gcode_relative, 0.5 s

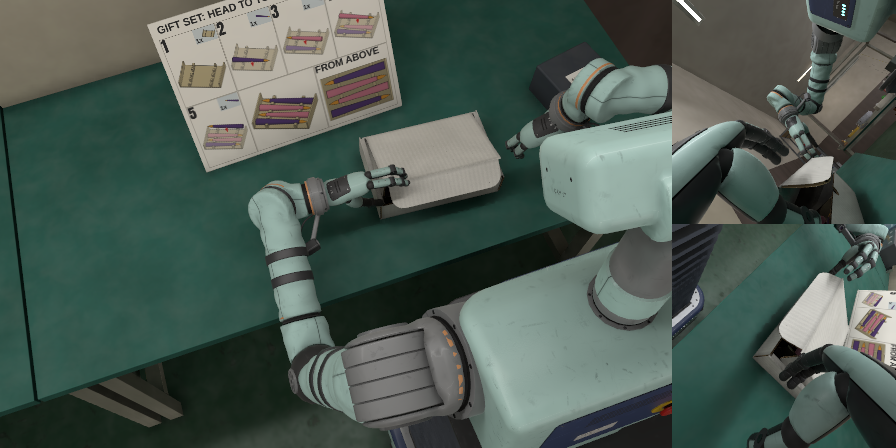R 385 -168 119, 13 -38 -91, 28 90 -34, 59, tips 13 3 105, 17 75 105, 4 75 105. L 401 106 105, -6 -81 -58, 5 58 -82, 61, tips 13 -2 104, 18 -76 105, 4 -76 105. Base. Camera -75 312 1065, 42 -9 -90, -32 -95 -5

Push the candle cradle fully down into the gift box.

T1 G91 G1 X0.0 Y0.0 Z0.0 A0.0 B0.0 C0.0 S35.9
T1 M100 (thumb) -0.4 11.3 0.3
T1 M100 (index) 0.0 -13.7 0.0
T1 M100 (middle) 0.0 -15.0 0.1
T2 G91 G1 X-2.9 Y-22.3 Z-3.3 A-0.6 B0.3 C-0.5 S60.8
